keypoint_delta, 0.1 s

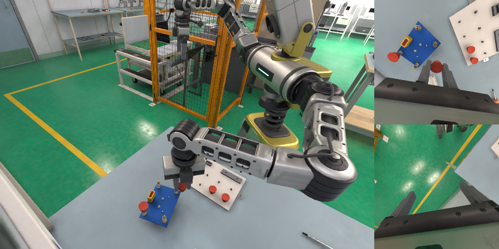R -14 288 952, 0 100 0, 21 0 -98, 110. L 14 503 341, 1 100 1, 98 -1 21, 27. Base. Camera 647, 3 61 79, 100 -6 0

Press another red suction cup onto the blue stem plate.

R500500500 L467512458472501492525500503 B500500500
